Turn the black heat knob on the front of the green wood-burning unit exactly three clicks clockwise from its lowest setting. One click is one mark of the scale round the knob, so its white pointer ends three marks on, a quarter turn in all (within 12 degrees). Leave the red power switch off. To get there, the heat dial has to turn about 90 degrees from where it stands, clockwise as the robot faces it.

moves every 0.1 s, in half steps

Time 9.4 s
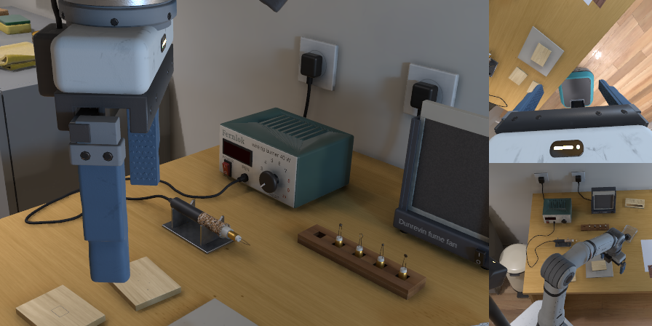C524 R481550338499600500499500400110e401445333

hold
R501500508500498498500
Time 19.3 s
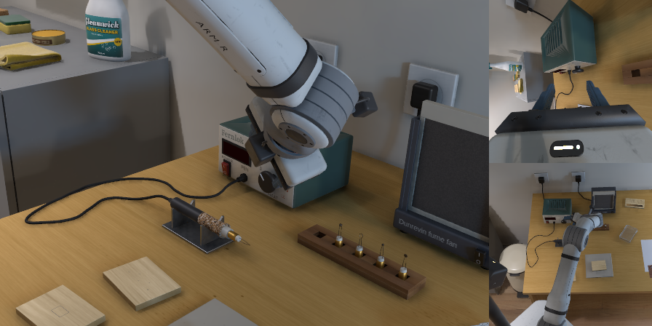C524 R508582442486560579545575451067e452487366

R491454479
R493476491
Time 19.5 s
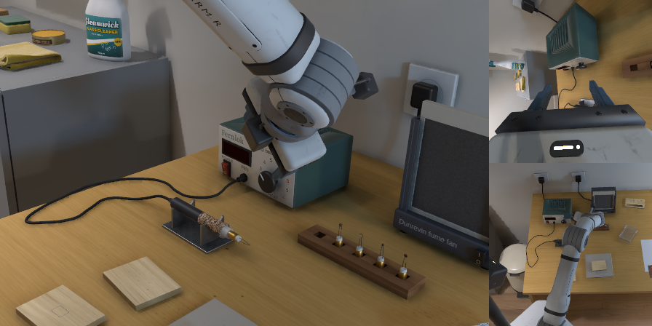C524 R507577439485561578545574451074e450483364

R498490496
hold
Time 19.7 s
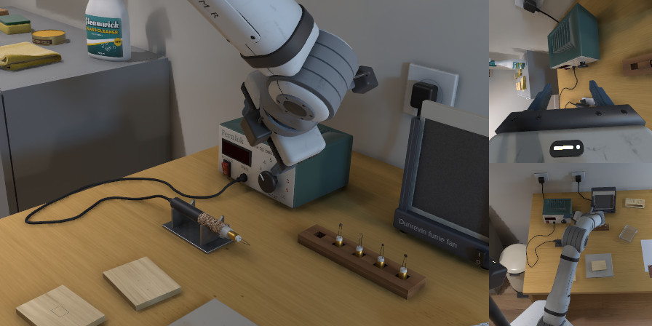C524 R507576439485561578545574451074e449482363

R500500500
hold
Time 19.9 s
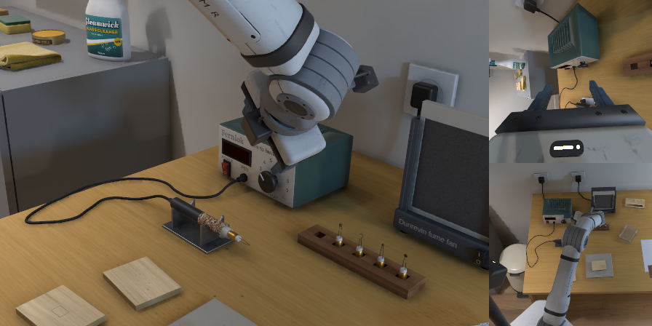C524 R507575439485561578545574451074e449482363

hold
hold
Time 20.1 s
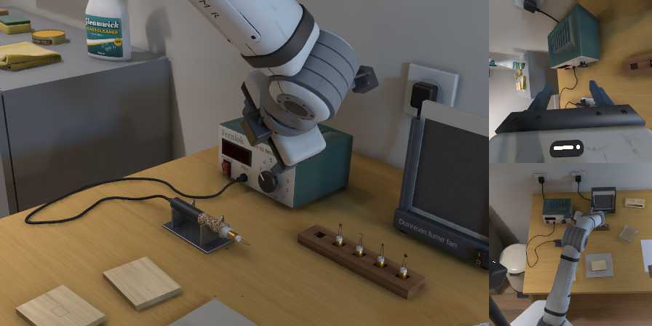C524 R507576439485561578545574451074e449482363

hold
hold
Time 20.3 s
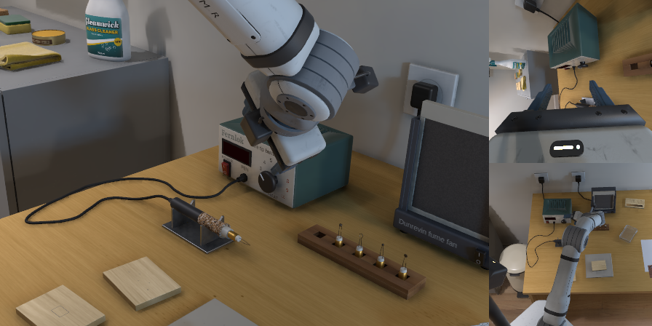C524 R507576439485561578545574451074e449482363

R498500500
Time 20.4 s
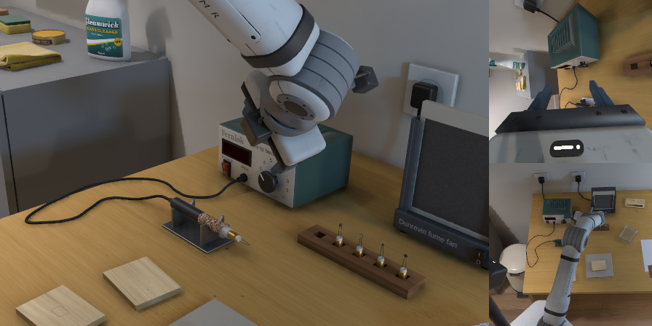C524 R507576439485561578545574451074e449482363

done
